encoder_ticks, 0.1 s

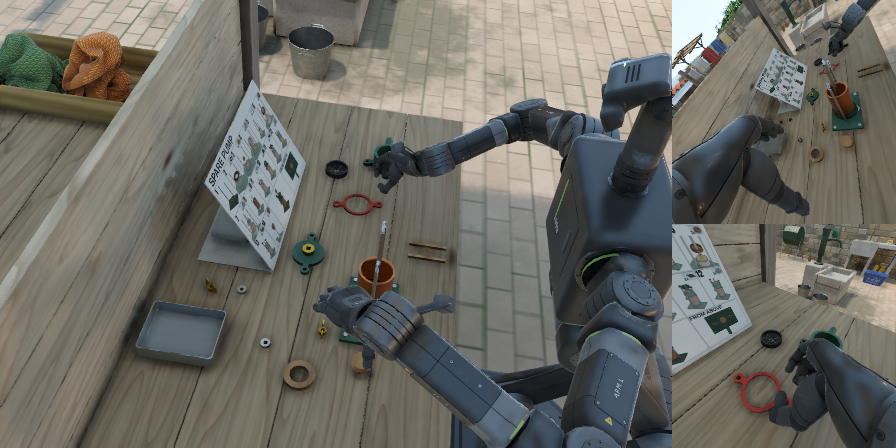R joints 18 61 -37 120 11 -83 129, 452 -372 843, 48 16 -86, 31 -95 0, 17, tips 17 25 107, 17 69 107, 6 44 74, -10 41 66, -21 39 60. L joints 105 73 -84 100 118 -70 -31, 447 305 1106, 5 -8 -100, -53 85 -9, 96, tips 15 13 123, 21 -105 125, 4 -106 125, -13 -107 122, -28 -104 103. Torso joints 294. Base. Camera 429 944 2000, 7 -70 -71, -99 -15 6
2256,2746,1629,3419,2171,1099,3517,17,17,25,107,17,69,107,6,44,74,-10,41,66,-21,39,60,3241,2884,1090,3184,3391,1247,1695,96,15,13,123,21,-105,125,4,-106,125,-13,-107,122,-28,-104,103,294,0,0,2048

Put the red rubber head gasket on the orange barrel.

2247,2692,1619,3387,2113,1055,3570,17,17,25,107,17,69,107,6,44,74,-10,41,66,-22,39,59,3241,2884,1090,3184,3391,1247,1696,96,16,13,122,21,-106,124,4,-107,126,-12,-106,122,-28,-105,102,294,0,0,2048
